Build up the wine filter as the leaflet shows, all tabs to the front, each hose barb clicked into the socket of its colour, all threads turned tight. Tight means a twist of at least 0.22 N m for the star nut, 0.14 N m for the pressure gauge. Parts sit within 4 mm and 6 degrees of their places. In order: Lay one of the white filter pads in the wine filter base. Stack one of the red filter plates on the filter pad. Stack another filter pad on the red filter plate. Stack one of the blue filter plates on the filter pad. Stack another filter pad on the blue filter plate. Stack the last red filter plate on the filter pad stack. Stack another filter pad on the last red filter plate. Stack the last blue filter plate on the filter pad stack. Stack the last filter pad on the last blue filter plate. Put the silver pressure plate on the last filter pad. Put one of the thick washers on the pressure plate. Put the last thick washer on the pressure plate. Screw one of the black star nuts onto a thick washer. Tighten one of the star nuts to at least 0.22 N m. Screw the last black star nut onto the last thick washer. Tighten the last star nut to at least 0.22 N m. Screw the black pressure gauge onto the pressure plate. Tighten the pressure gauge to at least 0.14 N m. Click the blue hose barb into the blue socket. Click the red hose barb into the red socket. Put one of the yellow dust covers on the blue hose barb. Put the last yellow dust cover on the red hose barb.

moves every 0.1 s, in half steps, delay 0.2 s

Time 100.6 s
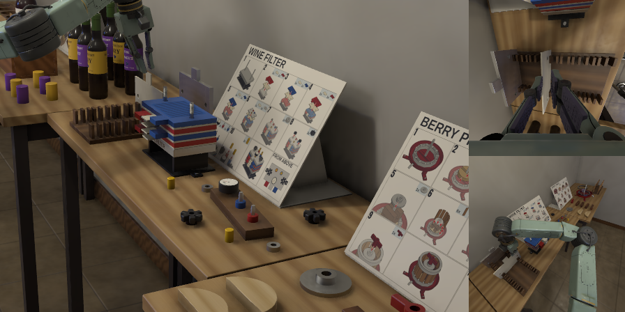C520 R443612745513599507413515453015e398576661

R500520528495500509500
R500524500
R500518497
R501510502
R500506500500500500500
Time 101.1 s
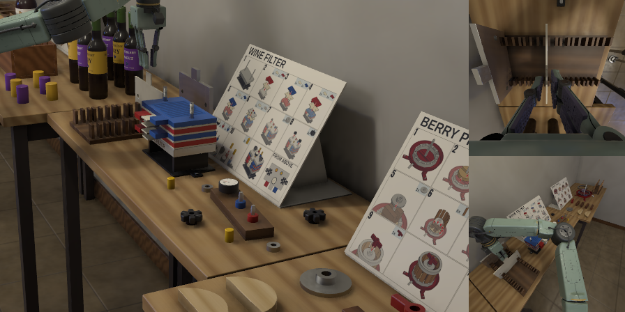C520 R443615754500600500412500452015e406574674

hold
hold
hold
R500530500
R501556502
R500556500
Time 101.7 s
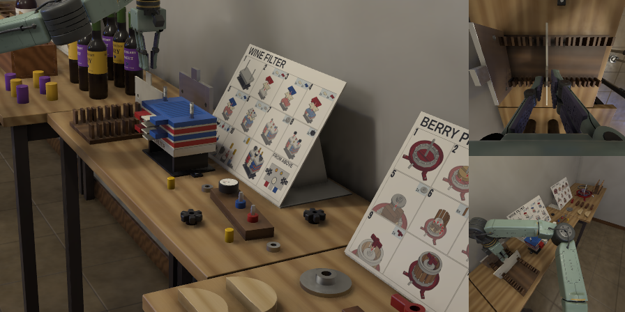C520 R443616754500600500412500452015e406575674

R500530500500500500485
hold
R500502500
hold
hold
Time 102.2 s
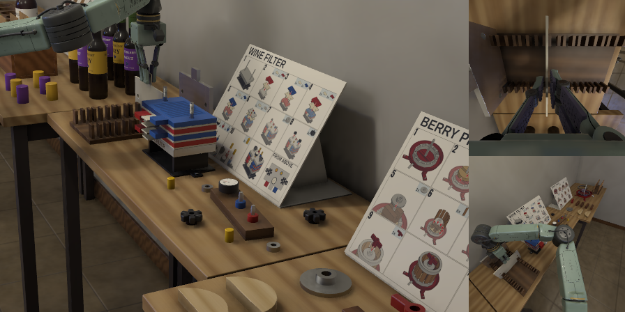C520 R443625754500600500412500452004e406579673

hold
R500494500
R500454500
R500410500502500499500
R502394493503500495500e488456505
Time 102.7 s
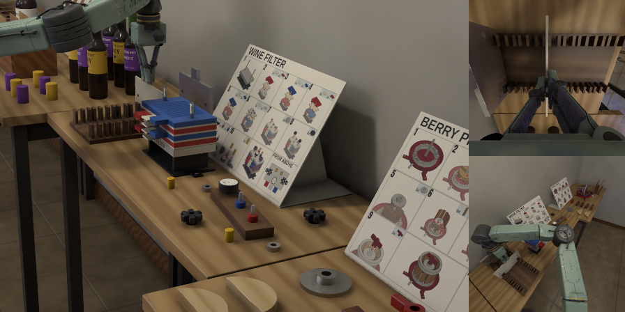C520 R443624754500600500412500452003e406577674

R506404482507500489500
R513432460512500477500
R518462441519500463500
R521484422523500452500
R521496410526500447500e409566373
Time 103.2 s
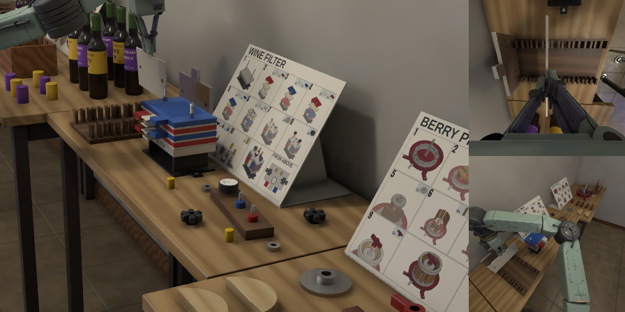C520 R445602749512599507413514453003e398570664

R517506399529500444500e392598371
R513512395530500446500e379622384
R508518391529500447500e365644402
R503522388527500446500e350670427
R502524384529500444500
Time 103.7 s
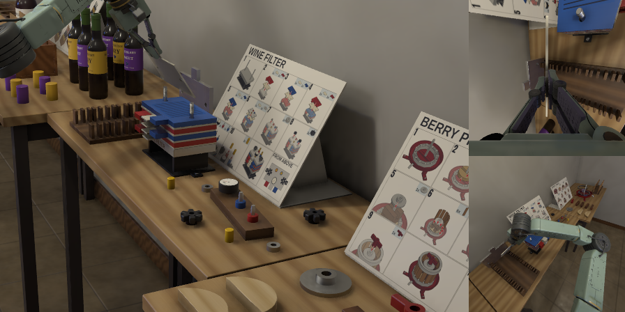C520 R450603725555578530431562463003e370596633

R500522385529500444500
R500526382529500444500
R500522385527500446500
R500522385527502446500
R500524391526502450500
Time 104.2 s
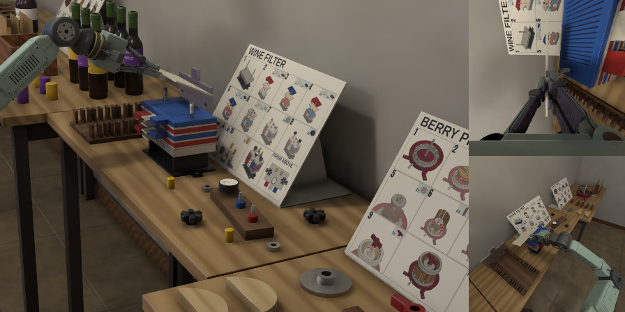C520 R451608695583532545471595485003e332646636

R500526429516502466500e465584579
R501528476
R500524500
R501518502
R501510502
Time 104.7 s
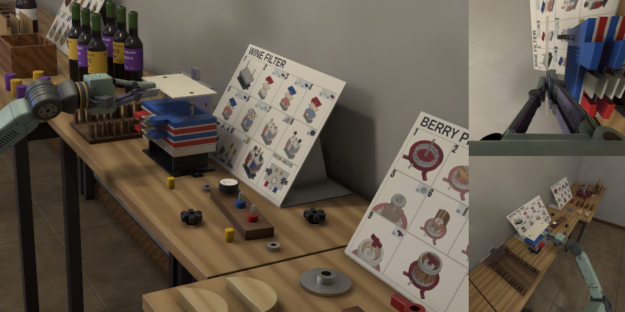C520 R451615677588500547500600500003e322666653

R500506503
hold
hold
hold
R500502500502500499500
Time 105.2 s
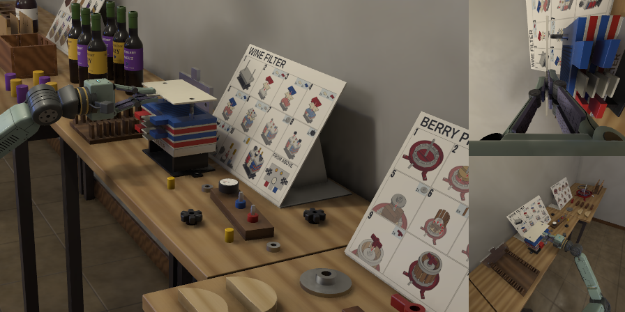C520 R451617677588500547500600500003e322667653

R500506500
R500510500
R500510500499500498500
R500510500
R502512499
R502512499
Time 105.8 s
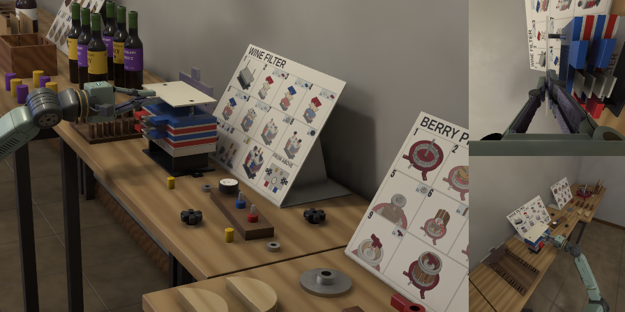C520 R451619677588499547501600500003e322669656

R500512500
R500510500
R500510500
R500512500
R500512500
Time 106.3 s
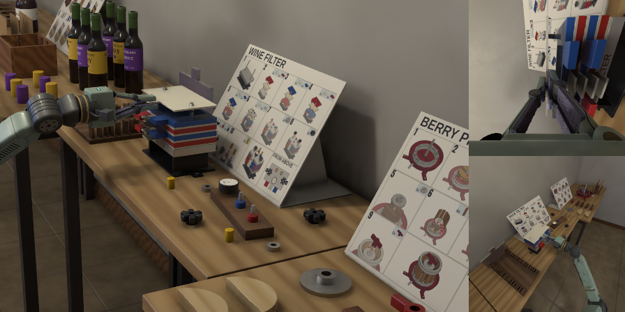C520 R451622677588499547501600500003e321670658

R500512500
R500510500
R500510500
R500510500
R500510500
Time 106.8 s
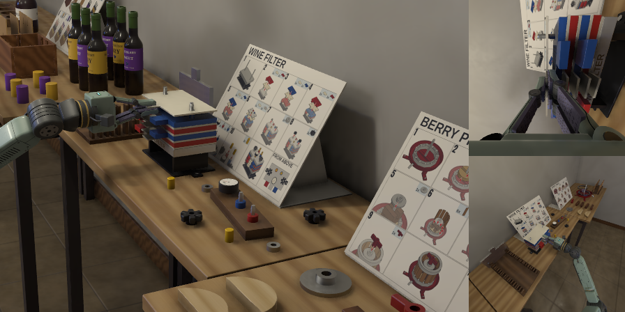C520 R451624677588499547501600500003e321672660

hold
hold
hold
R500500500500500500510
R500500500500500500503
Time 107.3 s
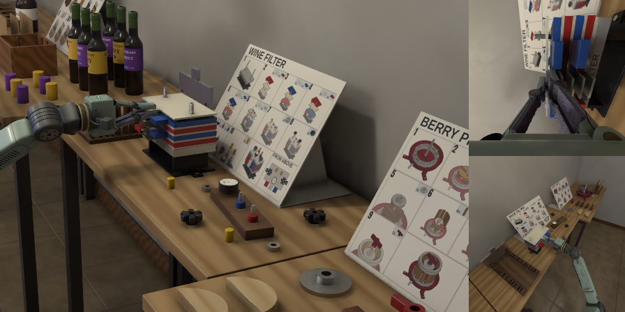C520 R451626677588499547501600500003e320673661

R481500490
R446500473
R426480481498500504515
R429446515495498512500
R458434559488498523500
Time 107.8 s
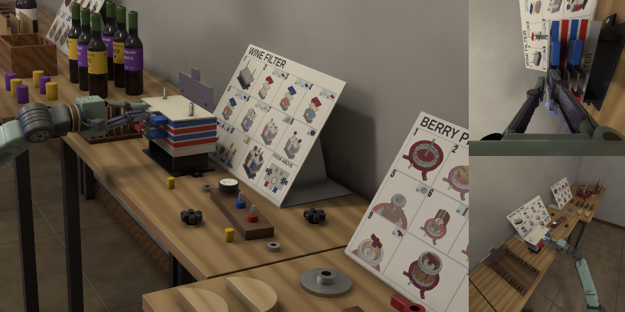C520 R443625673588500547500600499009e314674663

R494450586483498533500
R525476602481498540500
R544488612478500545500
R551494614476500546500
R554494614476500546500
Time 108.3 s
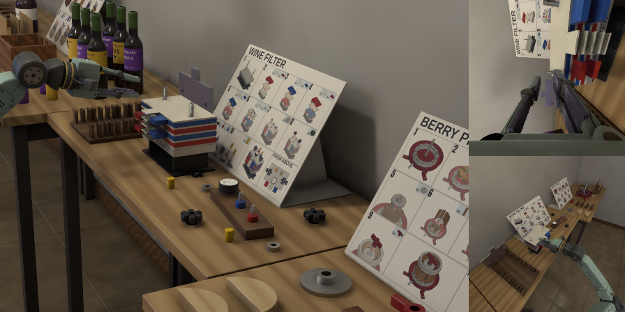C520 R442615694583534545471594484023e324647636

R554496614478502545500
R552496615476502546500
R551496614476500546500
R551494614476500546500
R552494615476500546500
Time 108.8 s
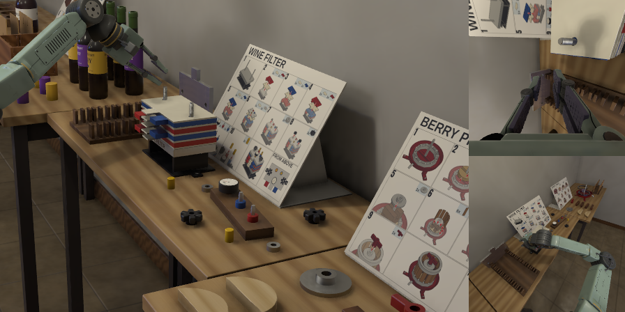C520 R455614724560573533436569465023e373607635

R551494614476500546500
R551494614478500545500
R552492618476500546500
R547494609478500542500
R540494594481500537500
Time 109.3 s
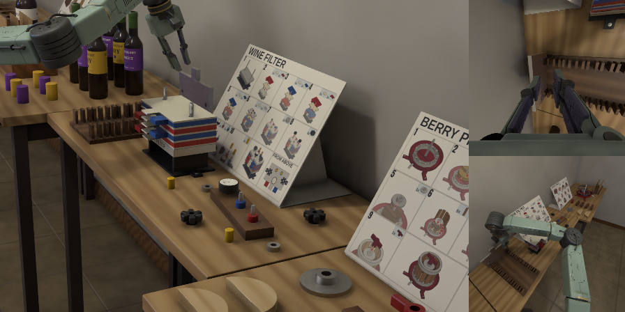C520 R467612754525596513416528454023e407582673

R536498577485500531500
R528506558488500523500
R513522531493500511500
R504528505e502506506
R502524496e497500484
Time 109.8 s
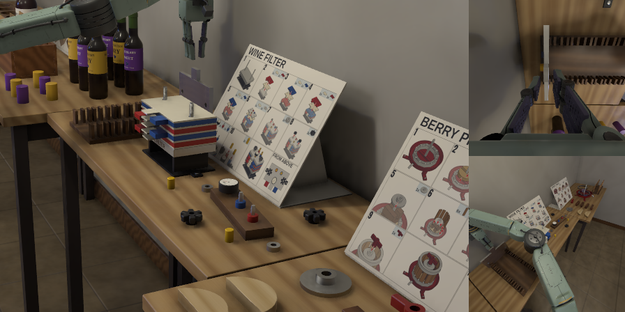C520 R474612772499600500412499452023e415576709

R502514499e497494490
R502510499e499496496
Re500502497
hold
hold
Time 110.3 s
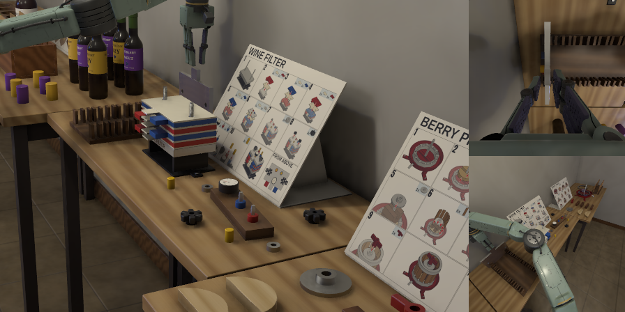C520 R475616772500600500412500452023e415576708

hold
R498530501
R498554501
R500554500
R500530500500500500477
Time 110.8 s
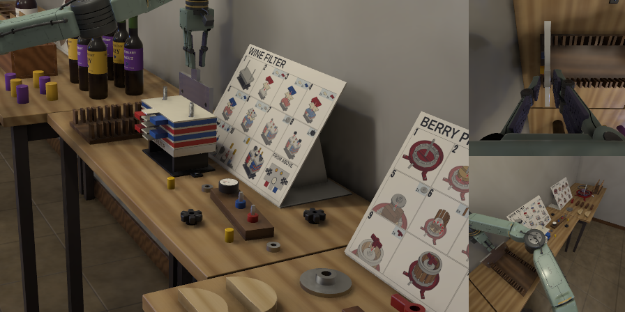C520 R474621772500600500412500452023e415579706

R499512498
hold
hold
hold
hold
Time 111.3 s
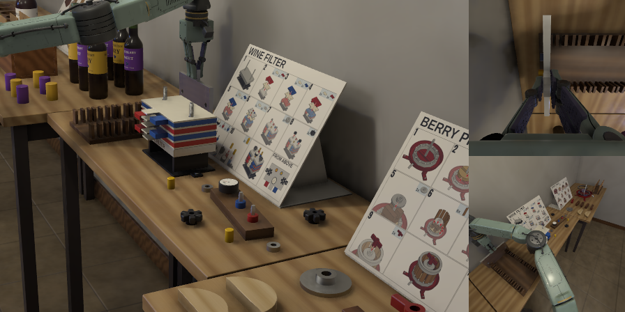C520 R474625772500600500412500452012e416581705

hold
hold
R501492502
R501452502
R499406498
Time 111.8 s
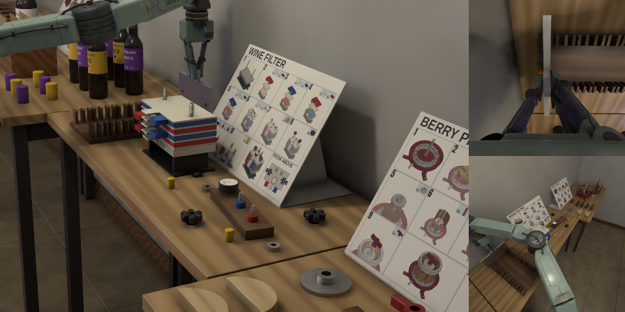C520 R474625772500600500412500452011e416581705

R495380491503500495500
R489392478505500488500
R482428447510500478500
R473462421515500469500
R463484397520500462500e441518312
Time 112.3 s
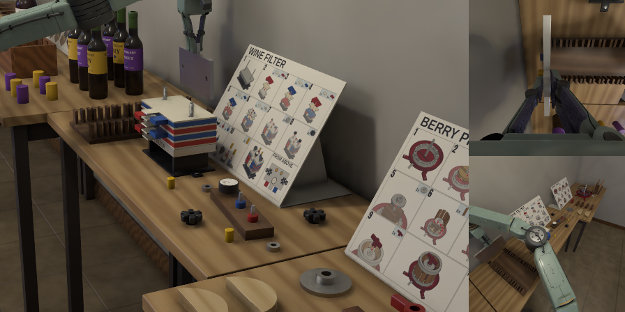C520 R473603767508600504413509452011e412569699

R457492387524500457500
R455498381525500455500
R455498378525500455500
R457498380525500455500
R460502384525500453500
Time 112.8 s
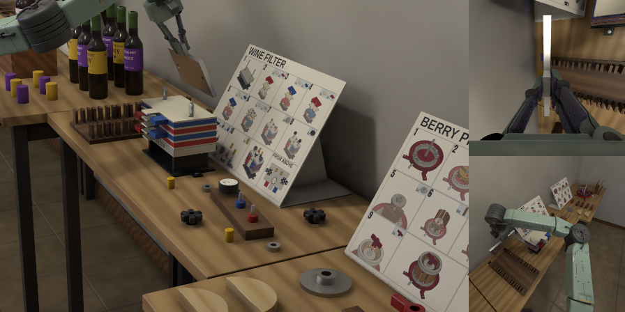C520 R464602738545586524424551459012e391579651

R466506385525500453500
R469508385525500453500
R473510387525500453500
R476514390523500452500
R479518387524500451500
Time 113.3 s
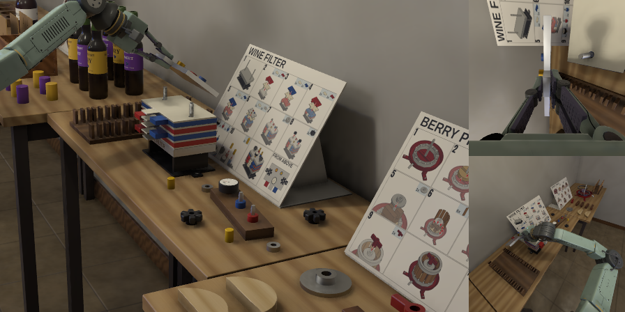C520 R456604709574553541453585475012e353614628

R481520390526500450500
R485520392527502451500
R487520394524504451500
R490522432515504469500
R495526473507502486500
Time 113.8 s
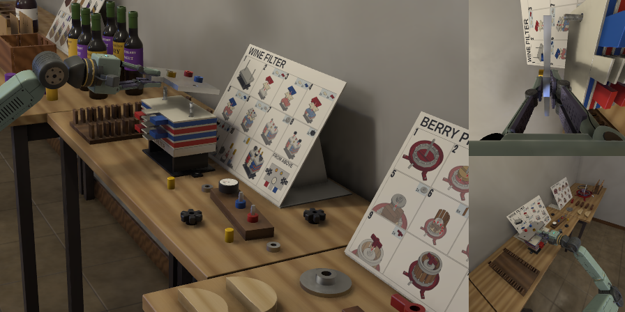C520 R452610680587507548494600497012e323656643

R500522503
R501514504
R500506503
R498500501502500496500
R498498501
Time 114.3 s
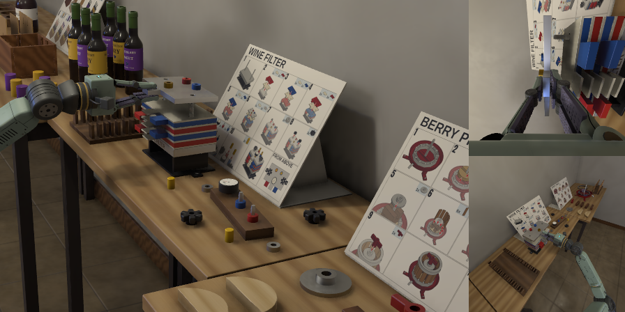C520 R451615677588502547498600499012e321662648

R500498503502500493500
hold
hold
hold
hold
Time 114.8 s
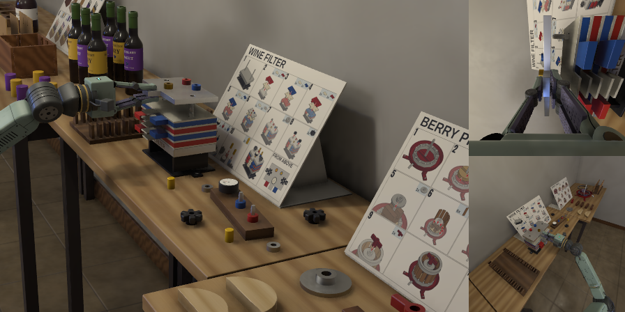C520 R451616677588501547499600499012e321663650

R498494501
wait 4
R497500500
R497504500
R498506501
R498508501500500497500
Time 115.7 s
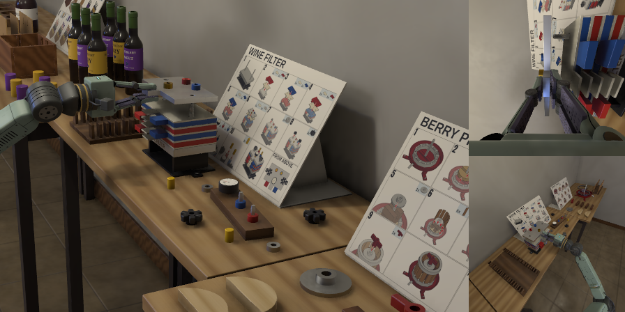C520 R451616677588501547499600499012e320664650

R500508500500500500500
R500508500498500501500
R501508502498500501500
R500506503498498501500
R498506501500500503500
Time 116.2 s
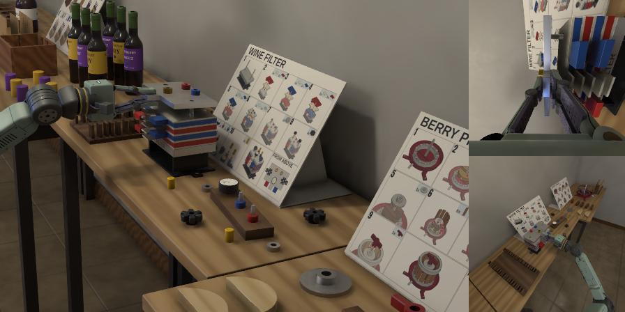C520 R451619677588504547497600498012e320663650

R500506500500500503500
R501508502498500501500
R501506502500500500500
hold
hold
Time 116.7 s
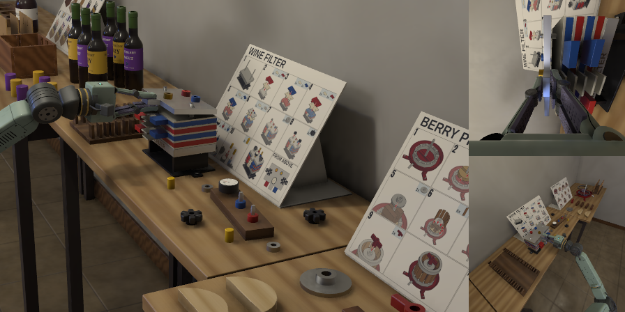C520 R451621677588509547492600495012e319662648

R500494500500500497510
R501494502498500501506
R501496502
R498498501
R488498495
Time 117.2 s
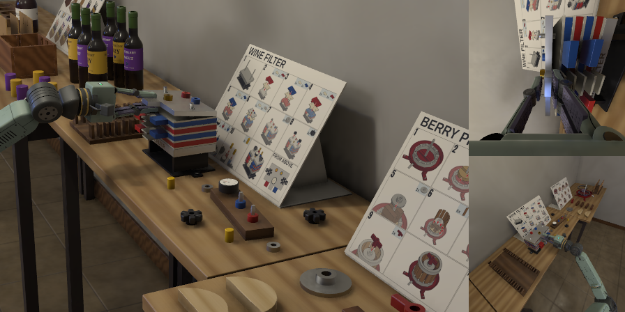C520 R451621677588511547491599495018e320660647

R477498488
R470498483
R470498483
R469498485
R472496485494498502523
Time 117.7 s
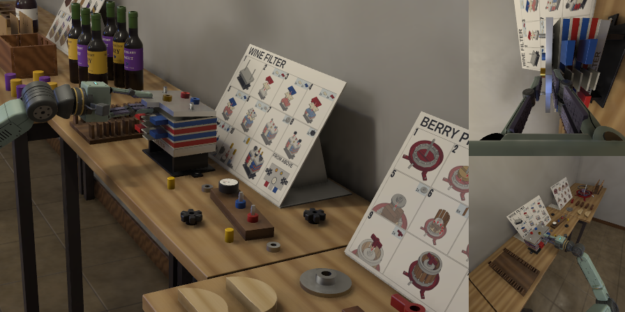C520 R447621675588510547491599495018e315662649

R486490486465494514500
R501484486435488526500
R508478488420480533500
R510476487419474534500
R511474485419468537500
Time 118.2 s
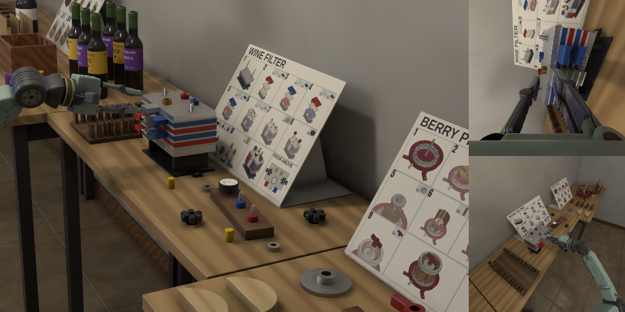C520 R443618671583533545482592465034e317640633

R511474485426462539500
R512476487430454541500
R512476487435450544500
R512478487442446546500
R512478487449444548500
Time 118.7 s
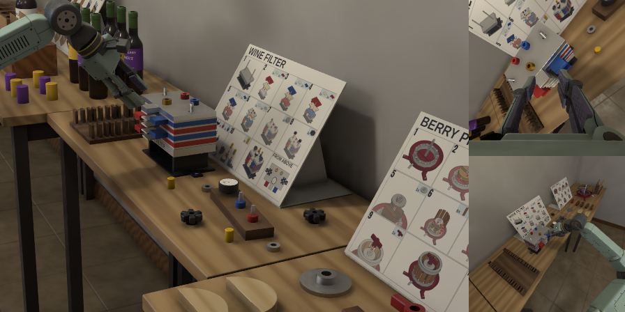C520 R446612667550582528484540410041e341595624

R512476487453440553500
R512478487460444552500e608400566
R517486483476462533500e572430552
R522494479
R519502482498498501500
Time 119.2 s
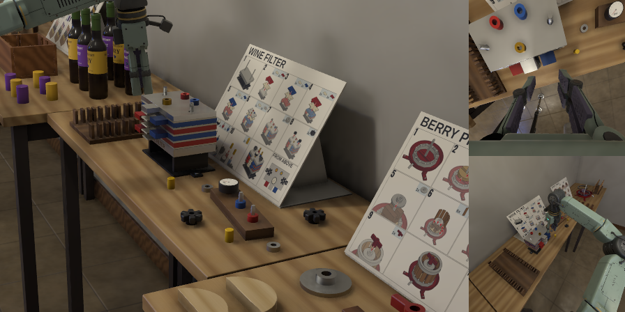C520 R449606664502600502524501403041e367570637

R514504488
R509502495
hold
R500500497
hold
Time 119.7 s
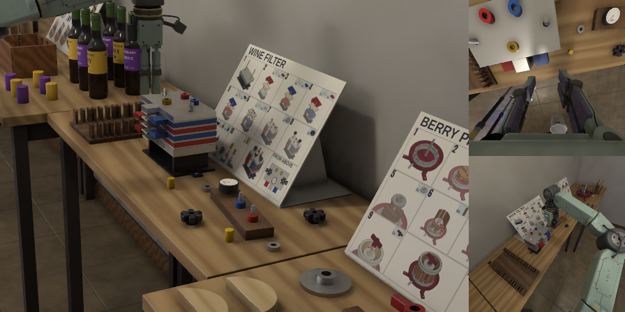C520 R453606661500600500527500404041e369569638

hold
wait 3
R502502499
hold
hold
hold
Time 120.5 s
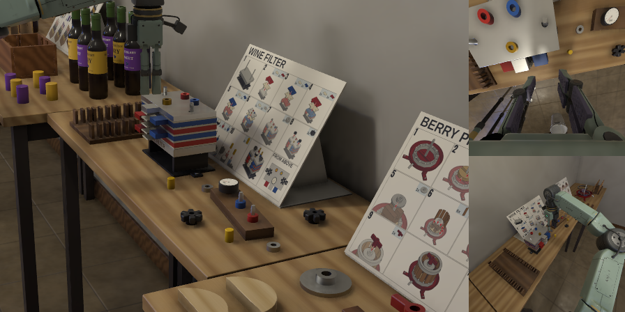C520 R453606661500600500527500404041e369570638

B501499500
B503495500
B507490500
B510485500
B514480500
B517475500
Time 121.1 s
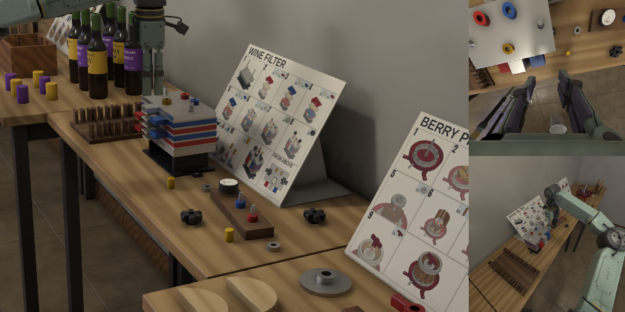C520 R456606657501600500527500404041e372570635

B521470500
B523466500
B525464499
B527461499
B529458500
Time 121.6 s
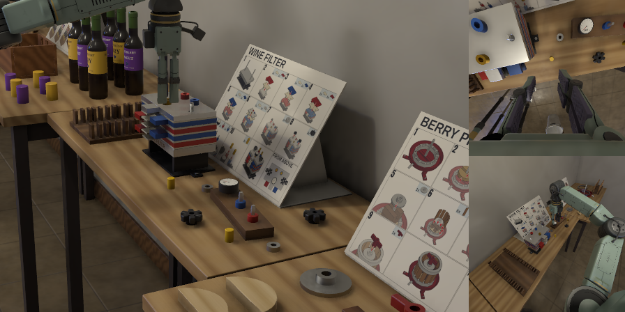C520 R467606642500600500527500404041e382570620

R502504499 B530457500
B531456500
B531454500
B531454500
B531455499
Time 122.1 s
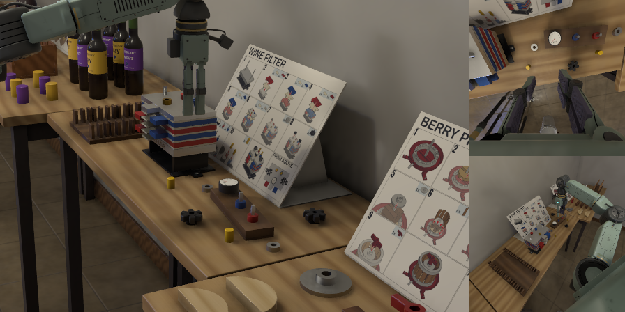C520 R483606620500600500527500404041e398570597

B530457499
B529458500
B526462500
B524465500
B521469500
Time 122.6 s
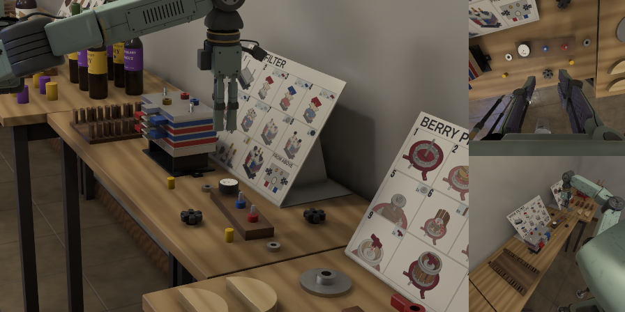C520 R498606598500600500527500404041e414570575

B519472500
B516477500
B513482500
B509487500
B505492500
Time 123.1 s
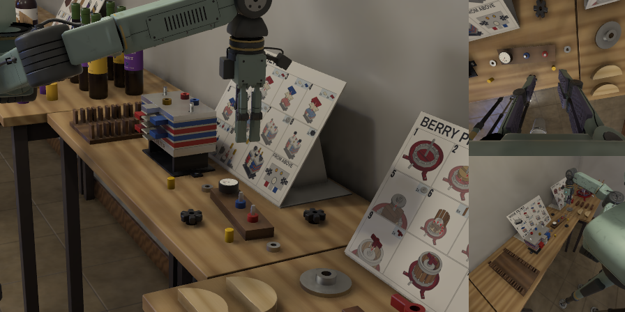C520 R508606585500600500527500404041e423570562

hold
hold
hold
hold
hold
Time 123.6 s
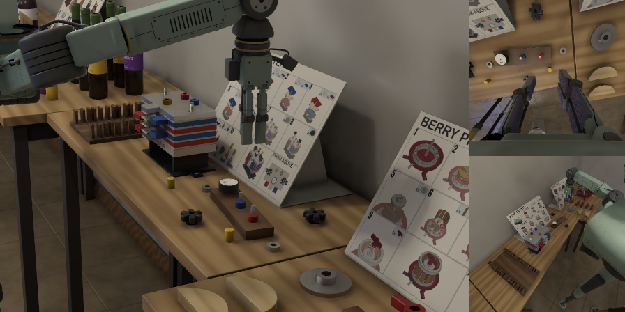C520 R509606583500600500527500404041e424570560

R517548483
R534594466
R544624456
R542620457
R541622458
R539614459
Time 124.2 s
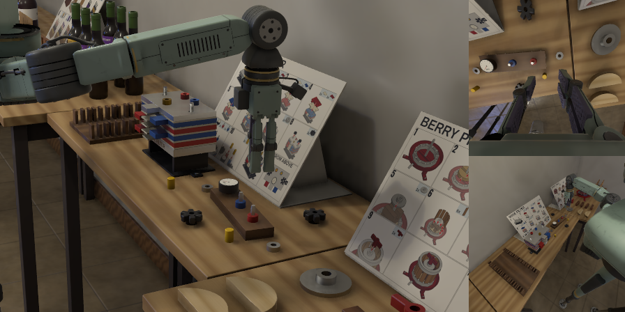C520 R516625576500600500527500404041e429580559

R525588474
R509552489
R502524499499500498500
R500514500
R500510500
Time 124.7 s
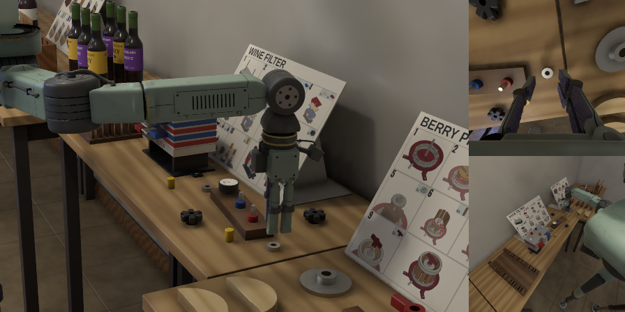C520 R522646570500600500527500404041e432590560

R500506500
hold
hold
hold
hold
